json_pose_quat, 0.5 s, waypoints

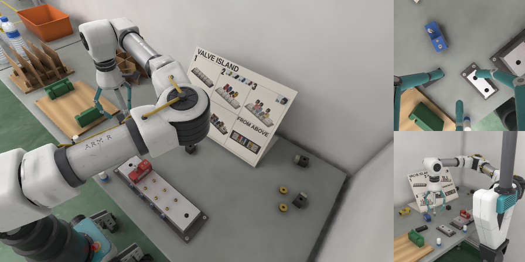R 439 3 121, 0 0 -100, -95 -30 0, 70, tips 0 -41 199, 35 21 199, -35 21 199. Base. Camera 172 -570 696, 51 42 -75, 65 -76 2
{"arm": {"position": [0.439, 0.003, 0.121], "rotation": [0.000, -0.806, 0.593, 0.002], "gripper": 0.070, "thumb": [0.000, -0.041, 0.199], "index": [0.035, 0.021, 0.199], "middle": [-0.035, 0.021, 0.199]}, "base": [0.000, 0.000, 0.000]}

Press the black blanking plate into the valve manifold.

{"arm": {"position": [0.465, 0.087, 0.054], "rotation": [0.001, -0.653, 0.757, 0.000], "thumb": [0.000, -0.042, 0.199], "middle": [-0.036, 0.021, 0.199]}}
